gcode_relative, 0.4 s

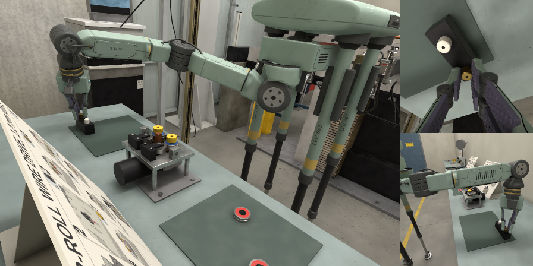R 760 -383 62, -12 -24 -96, 89 -45 0, 14. Base. Camera 958 459 390, -60 -68 -43, -77 63 9

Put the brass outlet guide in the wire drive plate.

G91 G1 X0.4 Y-0.1 Z5.5 A0.0 B0.0 C0.0 S0.0
